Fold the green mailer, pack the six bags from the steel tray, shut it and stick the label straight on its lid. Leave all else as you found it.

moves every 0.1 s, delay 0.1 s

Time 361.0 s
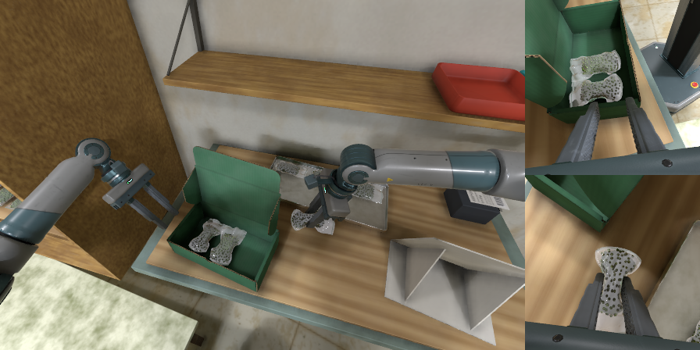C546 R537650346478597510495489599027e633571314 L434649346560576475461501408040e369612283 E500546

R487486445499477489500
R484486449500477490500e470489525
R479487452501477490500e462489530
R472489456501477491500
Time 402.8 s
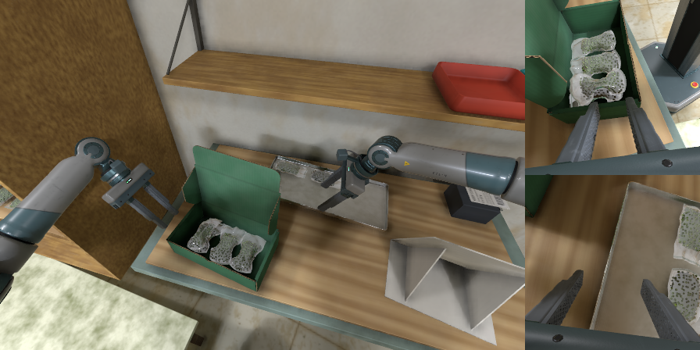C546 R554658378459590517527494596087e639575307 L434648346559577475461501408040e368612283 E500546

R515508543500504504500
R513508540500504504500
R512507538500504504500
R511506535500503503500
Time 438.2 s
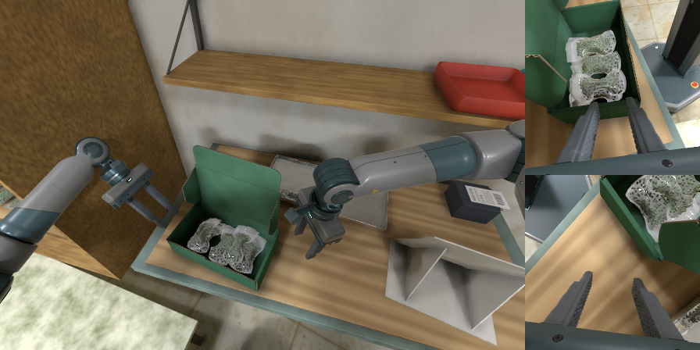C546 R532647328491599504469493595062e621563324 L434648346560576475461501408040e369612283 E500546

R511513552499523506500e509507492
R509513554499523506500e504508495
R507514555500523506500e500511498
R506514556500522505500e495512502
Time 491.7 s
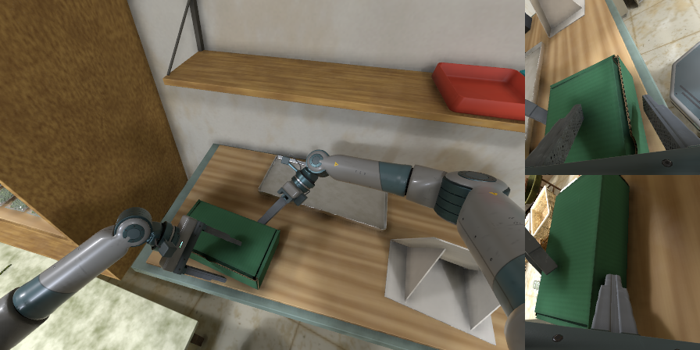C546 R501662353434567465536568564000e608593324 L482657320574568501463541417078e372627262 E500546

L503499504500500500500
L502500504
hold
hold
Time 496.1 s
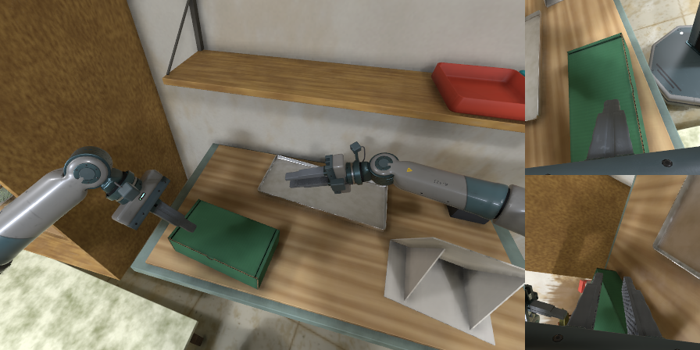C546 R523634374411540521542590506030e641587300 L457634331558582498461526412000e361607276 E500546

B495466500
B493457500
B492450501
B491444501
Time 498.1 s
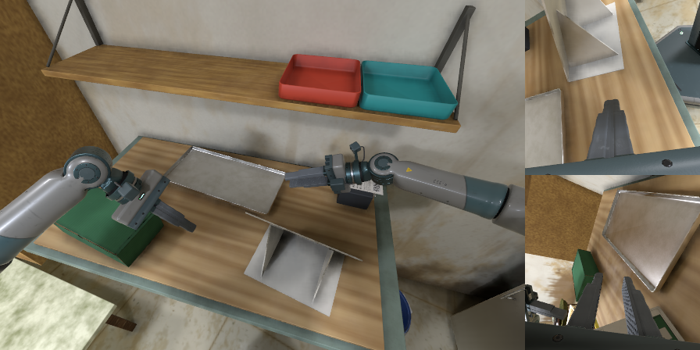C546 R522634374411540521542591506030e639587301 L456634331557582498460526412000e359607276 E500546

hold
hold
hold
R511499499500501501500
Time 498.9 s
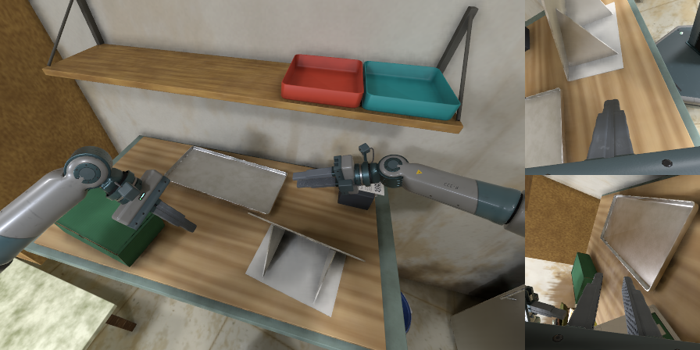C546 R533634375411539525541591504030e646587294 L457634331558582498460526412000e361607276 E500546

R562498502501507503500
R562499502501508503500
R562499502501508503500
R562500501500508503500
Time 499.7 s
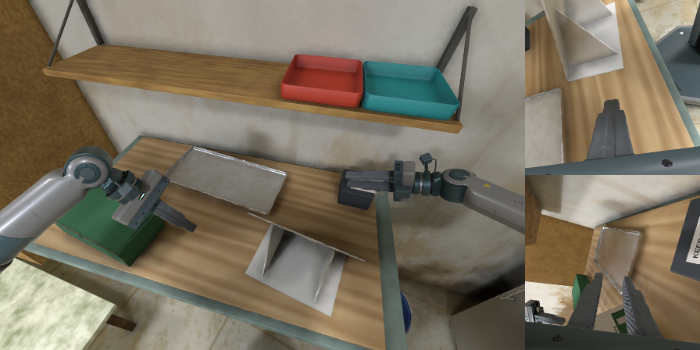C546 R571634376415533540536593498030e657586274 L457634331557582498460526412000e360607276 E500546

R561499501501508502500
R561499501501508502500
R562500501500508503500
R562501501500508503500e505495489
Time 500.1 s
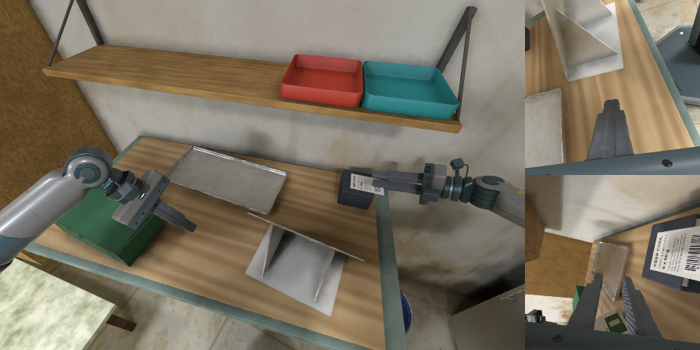C546 R595634377418530549532595495030e661584265 L457634331557582498460526412000e360607276 E500546

R562503502500508503500e503498493
R559510504501507504500e498506499
R554520506501507505500
R542532509502506506500
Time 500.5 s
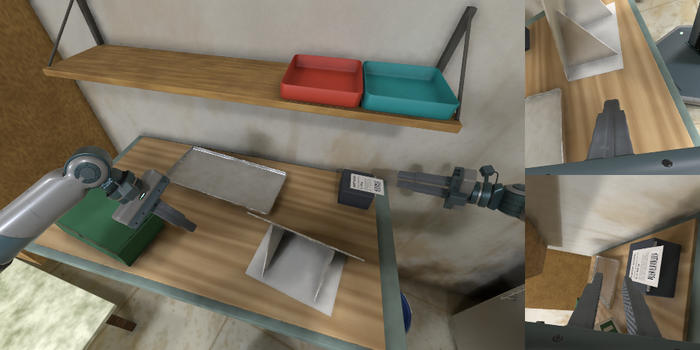C546 R613636378421527555528596493030e661584263 L457634331557582498460526412000e360607277 E500546

R530539510502506506500
R517536508502504505500
R509527505501503504500
R503514502
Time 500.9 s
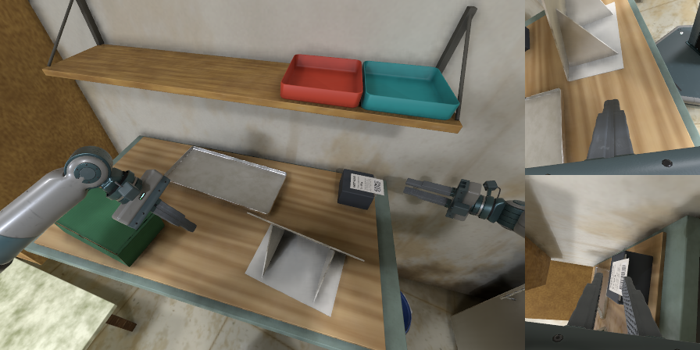C546 R623649381422520560520598494030e655596268 L457634331557582498460526412000e360607276 E500546

R501506500
hold
hold
hold
hold
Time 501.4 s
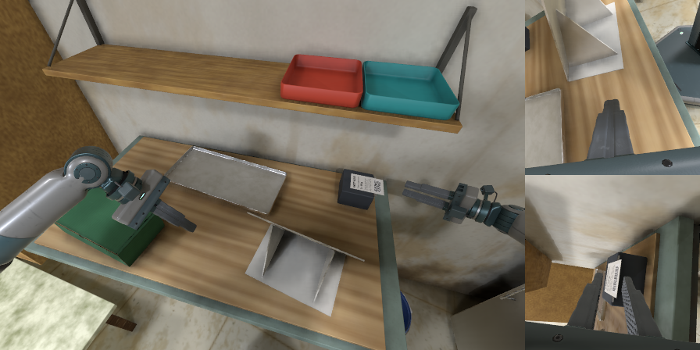C546 R624651382423519560520598494030e654598269 L457634331557582498460526412000e360607276 E500546

hold
R498498500
hold
hold
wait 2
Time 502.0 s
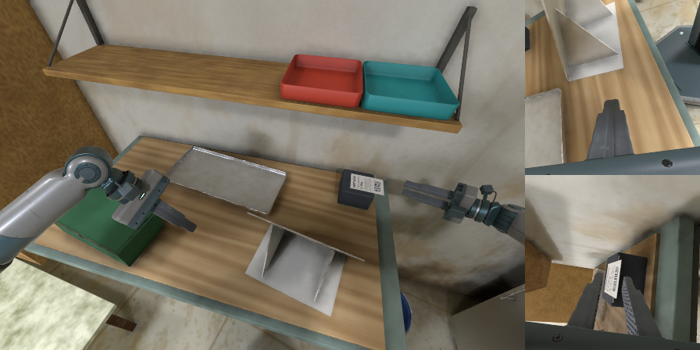C546 R624651382423519560520598494030e654598269 L457634331557582498460526412000e360607276 E500546

R496501500501500501500
R492503502501500503500
R487507505502500505500
R484509507502500506494
R482511509502500506500
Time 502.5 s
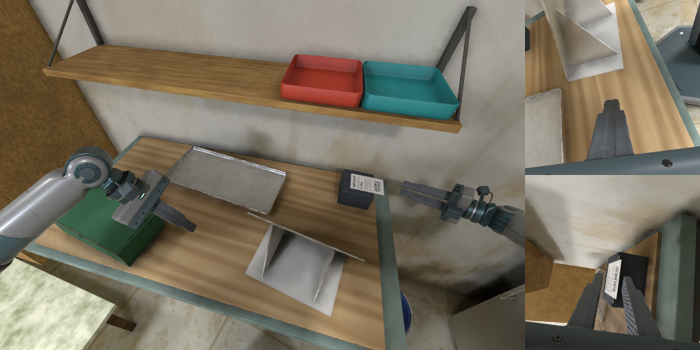C546 R622652383422517560517598495030e652600271 L457634331557582498460526412000e360607276 E500546

R480510509502500506500
R479509510502500506500
R478507509502500505500
R478504509501500504500
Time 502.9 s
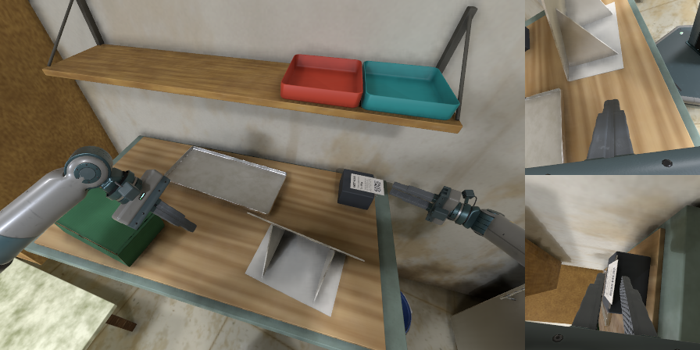C546 R615656387421509561509600497024e645608276 L457634331557582498460526412000e360607276 E500546

R479502509501500503500
R484500507501500502500
R488500504
R493499502
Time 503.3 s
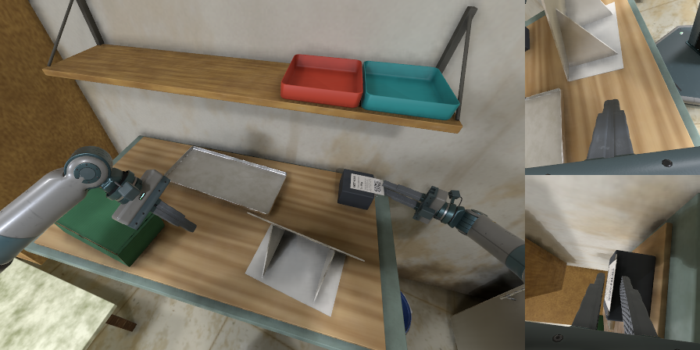C546 R609657390421505560505600498024e642611278 L457634331557582498460526412000e361607276 E500546

hold
R498499499
hold
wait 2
R500499499500500500476
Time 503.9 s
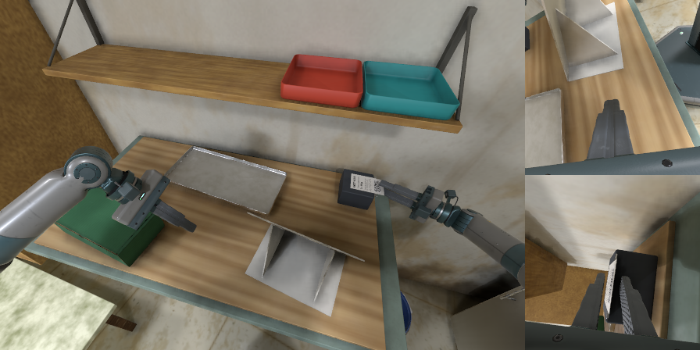C546 R607657390421505561505600499024e641611278 L457634331557582498460526412000e360607276 E500546

hold
hold
R499501499500500500500
hold
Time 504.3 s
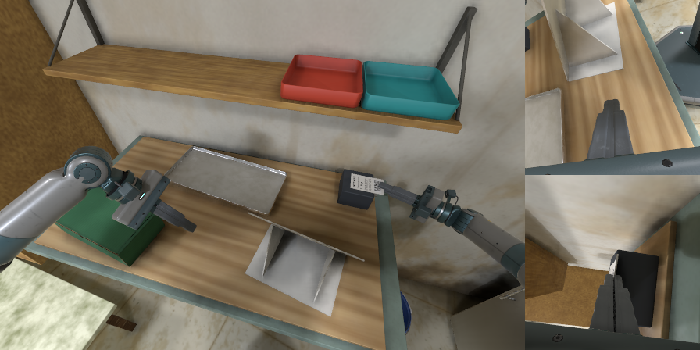C546 R608657390420505560505600499000e641611279 L457634331557582498460526412000e361607277 E500546

hold
R499499499499500498500
R499496498499500495500
R499494499498500493500
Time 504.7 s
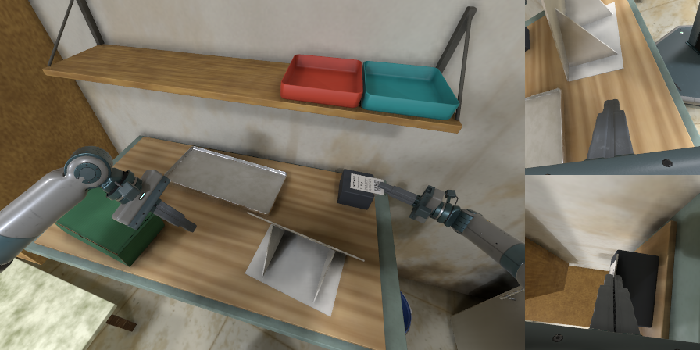C546 R607657390420505560505600499000e642610278 L457634331557582498460526412000e361607276 E500546

R498491498498500492500
R498489498497500492500
R498488498497500492500
R499491498498500494500
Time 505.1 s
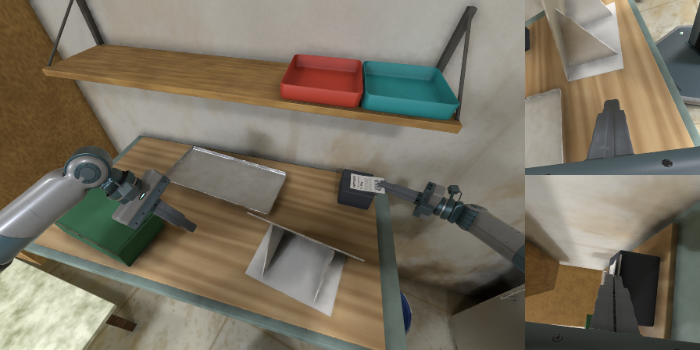C546 R607655390421514560514599496000e647605275 L457634331557582498460526412000e360607276 E500546

hold
hold
hold
hold
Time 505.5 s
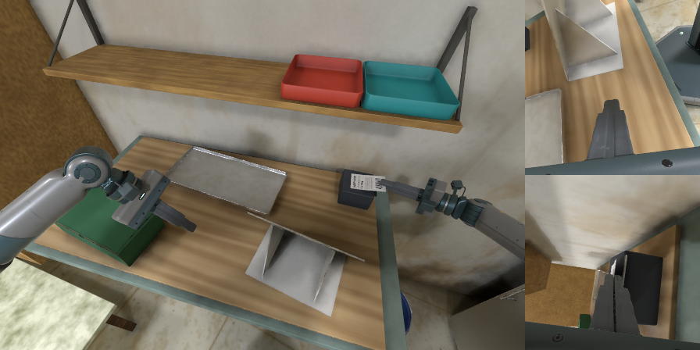C546 R607653390422518560518598494000e649603274 L457634331557582498460526412000e360607276 E500546

hold
R498497499500499499500
R497494499500500498500
R497490500499500496500
R497487500499500496500
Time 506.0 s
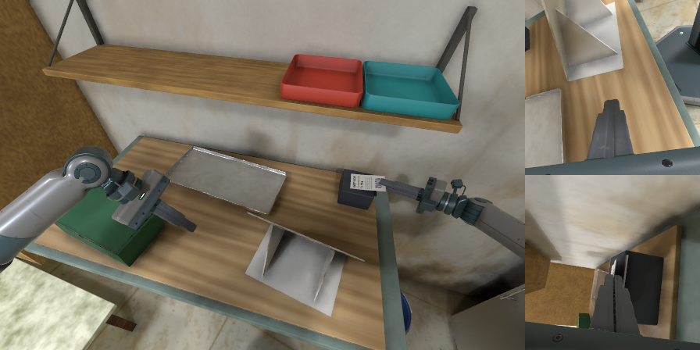C546 R607652390422519560519598494000e649602274 L457634331557582498460526412000e360607276 E500546

R498484500499500496500
R498483499499500496500
R498483499
R498482498
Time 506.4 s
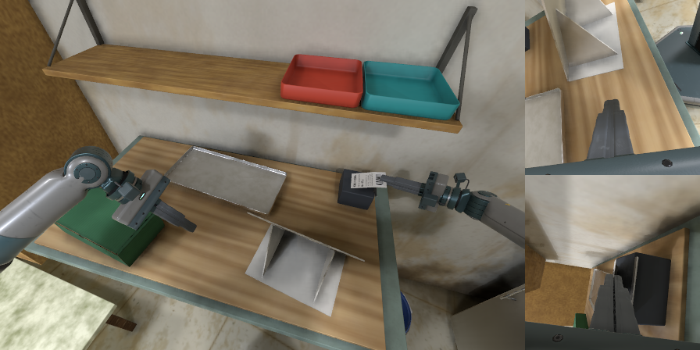C546 R606647390423524560524597493000e653596272 L457634331557582498460526412000e360607276 E500546

R497481499
R497478498
R497476498
R497474498
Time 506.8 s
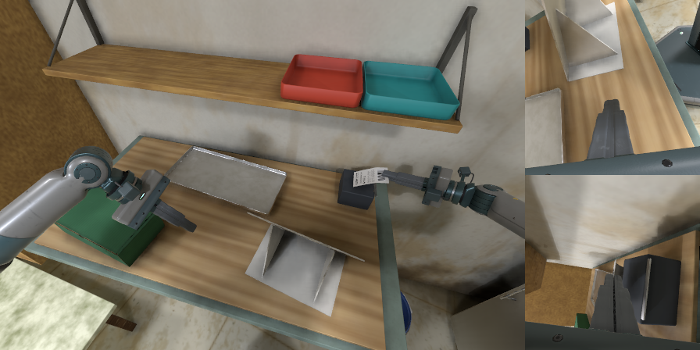C546 R605641390423524560525597493000e655593271 L457634331557582498460526412000e360607276 E500546

R497475498
R496479498
hold
R498493499
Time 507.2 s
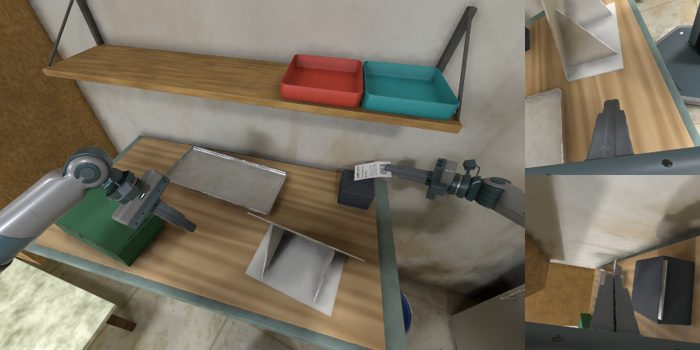C546 R605634390424524560525597493000e657589269 L457634331557582498460526412000e360607276 E500546

R499497499
hold
hold
R490499497500498499500
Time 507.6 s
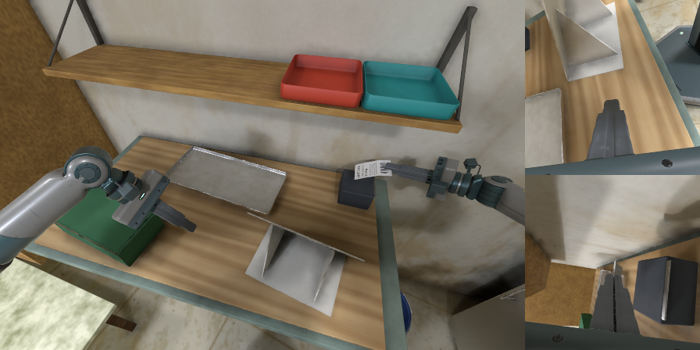C546 R604633390423524560525597493000e658588269 L457634331557582498460526412000e360607276 E500546

R478499495500497499500
R462499493500494498500e497498509
R449498492500492498500
R442498491500491497500
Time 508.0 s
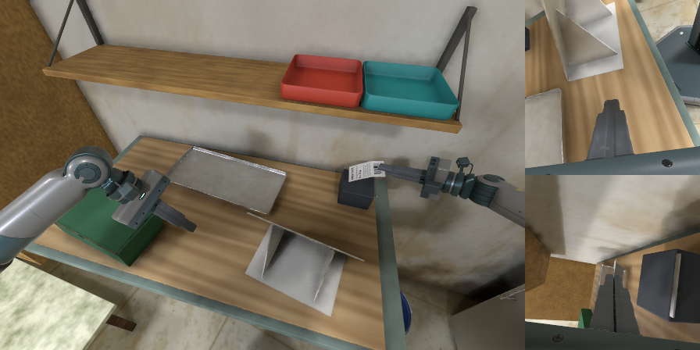C546 R594634388421525555527596494000e657588271 L457634331557582498460526412000e360607276 E500546

R439499491500491497500
R439499490500491497500
R439499489499490498500
R439498489499490498500
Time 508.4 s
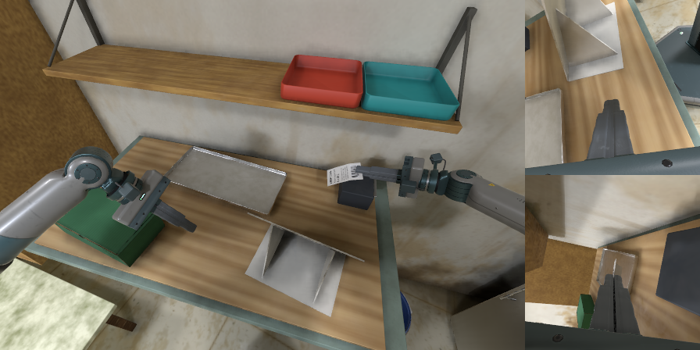C546 R577634386417528548530595496000e656589275 L457634331557582498460526412000e361607276 E500546

R439498489500490497500
R439498489500490497500
R440499489500490497500
R440500489500491497500
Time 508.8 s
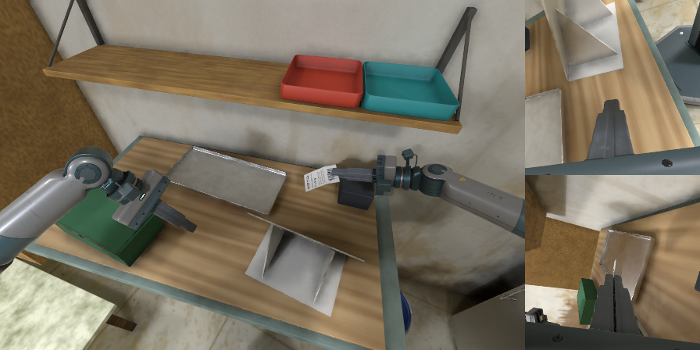C546 R554634382412531537533594500000e650590284 L457634331557582498460526412000e361607276 E500546

R441500489500491497500
R442499489500491497500e480498533
R443499488500491497500e478497533
R450499490500492498500e479497530
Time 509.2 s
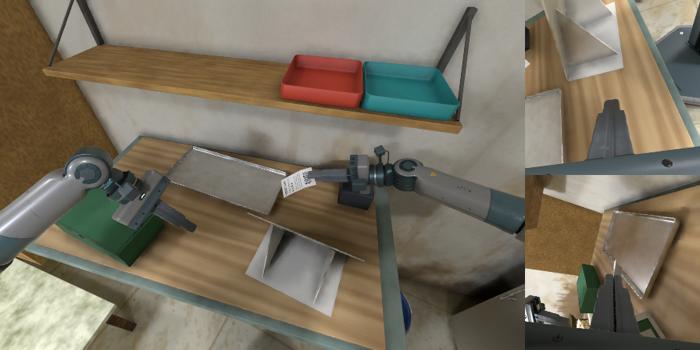C546 R534634379410534527536593504000e644589294 L457634331557582498460526412000e361607276 E500546

R461498492500493498500e482499524
R477499495e488500516
R489499497
hold
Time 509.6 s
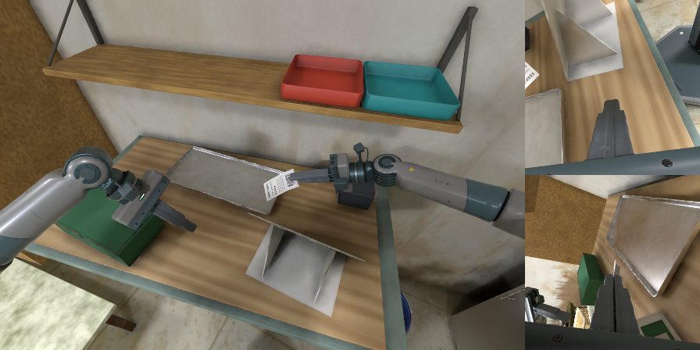C546 R524633377409535522537593506000e640589300 L457634331557582498460526412000e361607276 E500546

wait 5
R501499499
hold
hold
Re499497503
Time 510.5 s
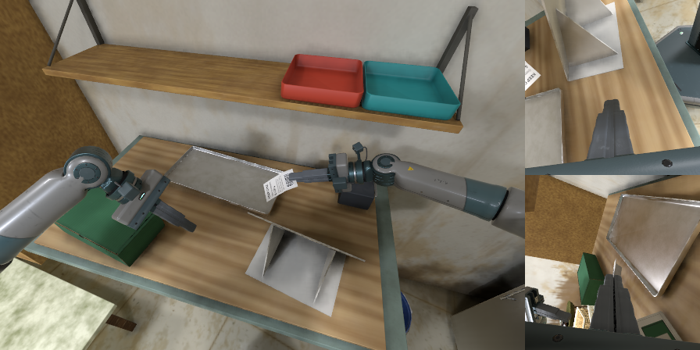C546 R524633377409535522537593506000e640589300 L457634331557582498460526412000e361607276 E500546

Re499490506
Re500483509
Re499479511
Re499478511
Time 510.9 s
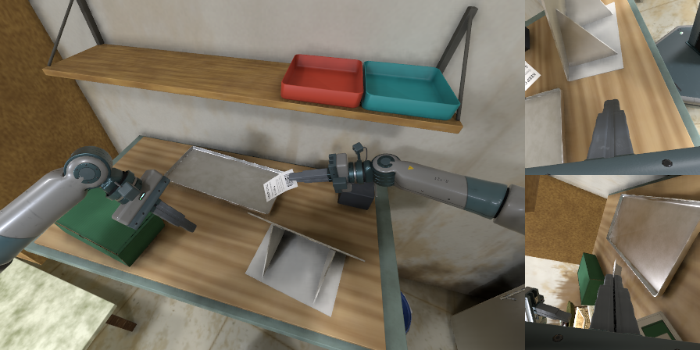C546 R524633377409535522537593506000e640584302 L457634331557582498460526412000e361607276 E500546

Re498478511
Re497479511
Re497482510
hold
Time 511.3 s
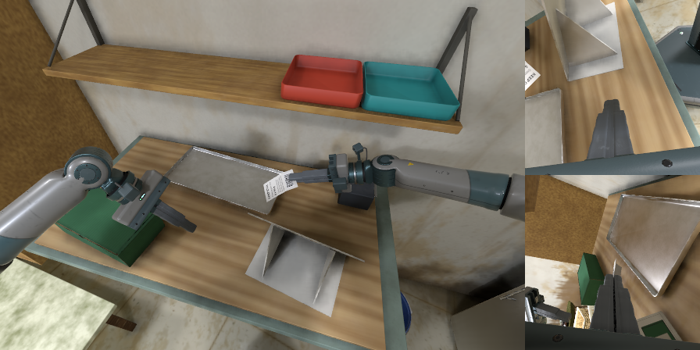C546 R524634377409535522537593506000e640578305 L457634331557582498460526412000e361607276 E500546

hold
hold
hold
hold
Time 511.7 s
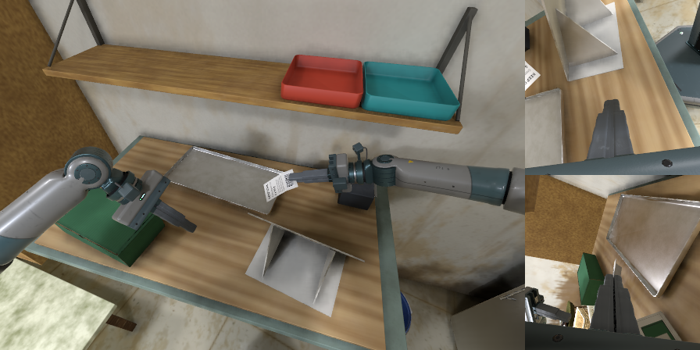C546 R524634377409535522537593506000e640576306 L457634331557582498460526412000e361607276 E500546

B501505500
B502513500
B504523499
B506532499
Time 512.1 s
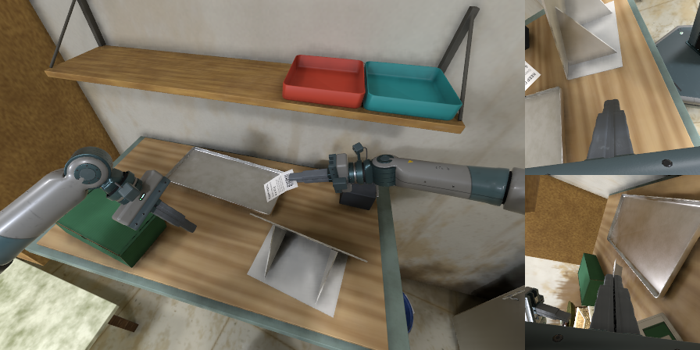C546 R524634377409535522537593506000e638576306 L456634331557582498460526412000e359607276 E500546

R496499499 B508542500
B510550500
B511556499
B512561499
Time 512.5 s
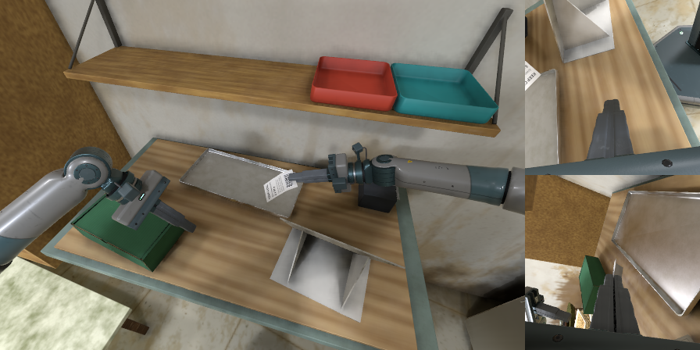C546 R524634377409535522537593506000e642576306 L456634331557582498461526412000e363607275 E500546

B512565499
B513568499
B513569499
B513568499
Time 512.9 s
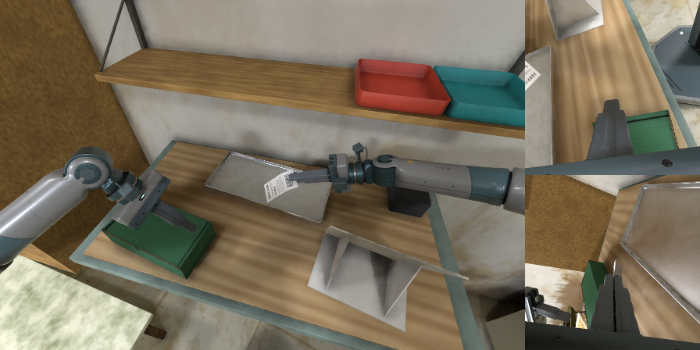C546 R524634377409535522537593506000e643576305 L457634331557582498460526412000e364607275 E500546

B512566499
B512563499
B511558499
B510552499
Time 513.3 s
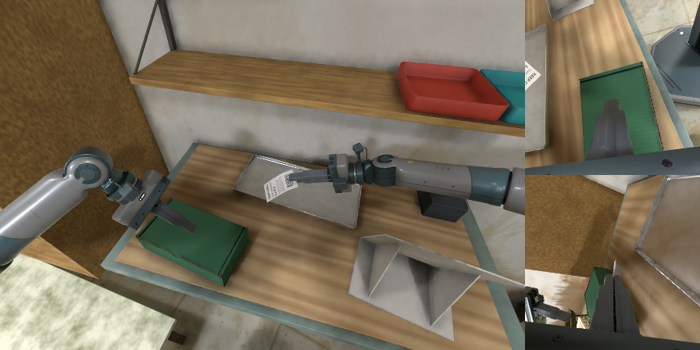C546 R525634377409536522538593506000e641576306 L457634331558582498461526412000e361607276 E500546

B508544499
B506536500
B505526500
B503517500
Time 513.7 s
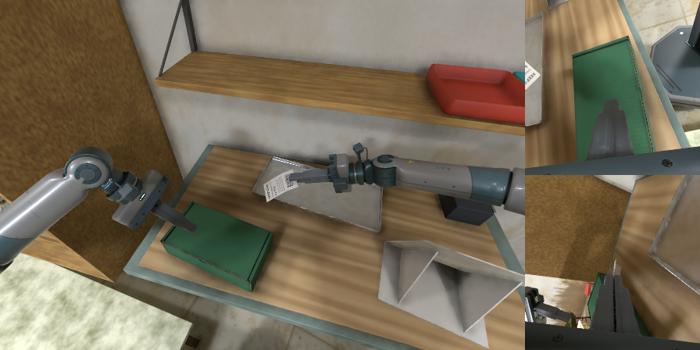C546 R525634377409536522538592506000e641576305 L457634331558582498461526412000e362607276 E500546

hold
hold
hold
hold
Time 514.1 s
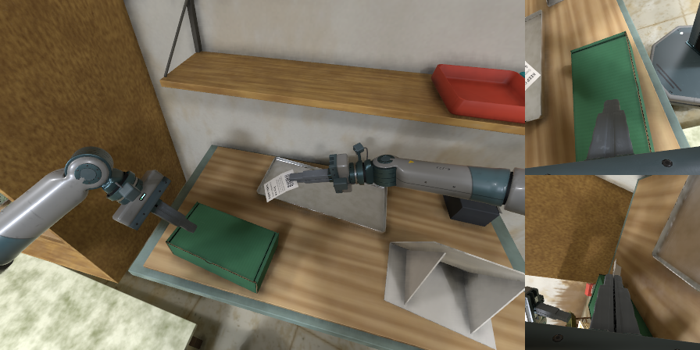C546 R525634377409535522537593506000e640576305 L457634331558582498460526412000e361607276 E500546

hold
hold
R492499493500497500500
R485499485500493500500
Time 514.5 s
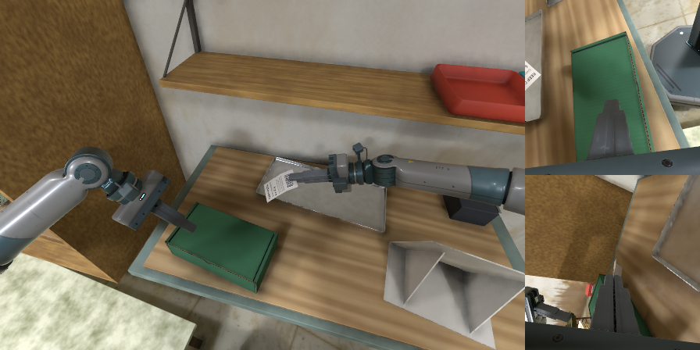C546 R524634376409535521537593506000e640576306 L457634331558582498460526412000e361607276 E500546

R473500475500488501500
R465500468499484501500
R460501464499482501500
R458501464499481501500
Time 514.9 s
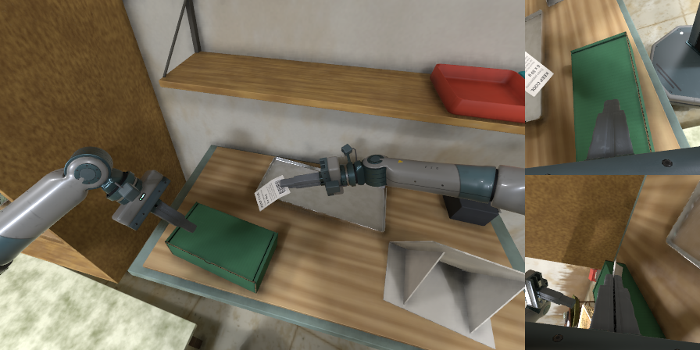C546 R515634369407535509535593510000e636577309 L457634331557582498460526412000e361607276 E500546

R459501464499481501500
R460501464499482501500
R461501465499482501500
R463502466499482501500
